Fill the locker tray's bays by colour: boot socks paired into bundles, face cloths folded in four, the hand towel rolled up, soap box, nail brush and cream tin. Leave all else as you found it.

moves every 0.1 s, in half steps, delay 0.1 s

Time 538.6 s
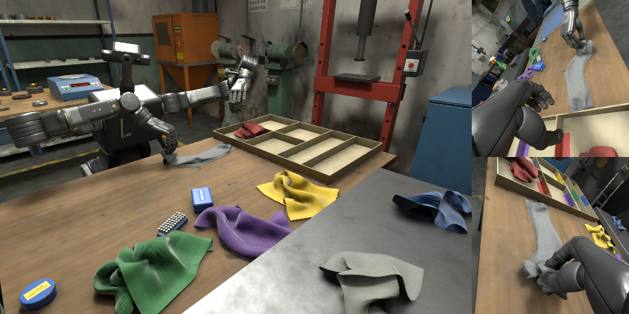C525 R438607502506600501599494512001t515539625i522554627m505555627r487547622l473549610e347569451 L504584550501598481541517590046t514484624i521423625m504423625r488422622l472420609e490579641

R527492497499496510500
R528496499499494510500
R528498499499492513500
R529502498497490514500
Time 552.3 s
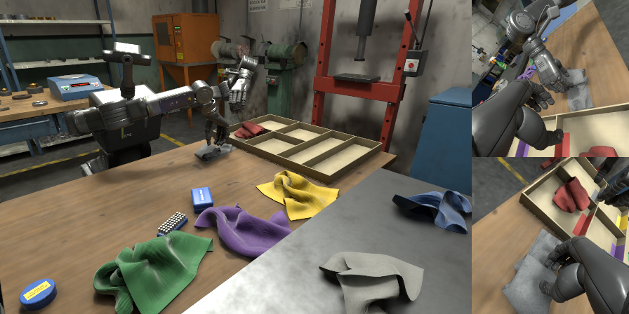C525 R479607518483597482566525571025t515526624i521566625m504567625r487567622l473568610e401567482 L505584551501598481541517590046t514484624i521423625m504423625r488422622l472420609e490579641

R474456460512524485500
R468464451507526488500
R464472445502528489500
R461476440502528489500 L497498499
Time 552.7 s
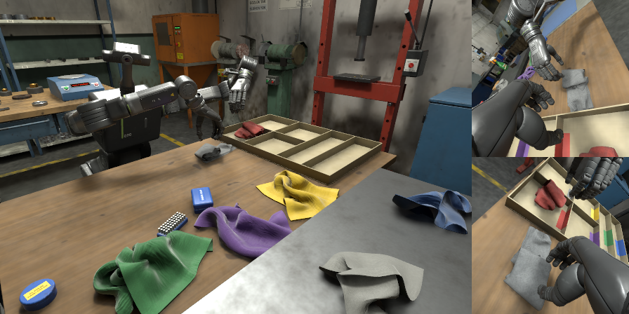C525 R474598509493600493580510559043t515518624i521576625m504576625r487577622l472579610e390564471 L504584551501598481541517590046t514484624i521423625m504423625r488422622l472420609e490579641

R460478438502528489500e435492459 L492498495
R460480435502528489500e433492463 L488502489502502499500t501503500i500497500m500497500r500498500l500497500
R460478435502530489500e434488469 L479506475504508499500
R460480438502528489500 L472510464506514498500r500498500
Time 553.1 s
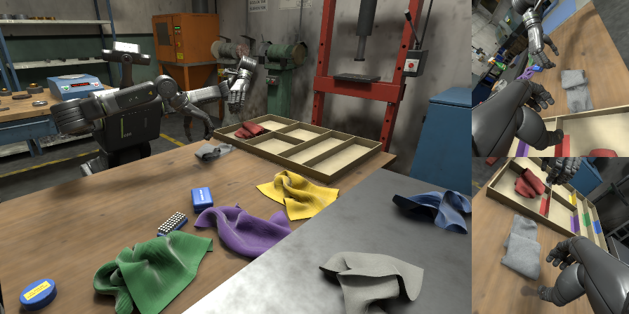C525 R468594498499600495590503543044t515517624i521576625m504577625r487577622l472579610e375562462 L503584549501598481541517590047t515484624i521422625m504422625r488422622l472419609e490579641

R461478437502528489500 L466514455508516497500t500504500i500497500m500497500r500496500l500497500
R463476436502528489500 L461516451508516497500t500502500r500497500
R461478437502530489500 L457516449509518499500t500505500i500495500m500495500r500495500l501495500e513488446
R461478437502530489500 L457516449511518498500t500502500i500498500m500498500r500498500l501499500
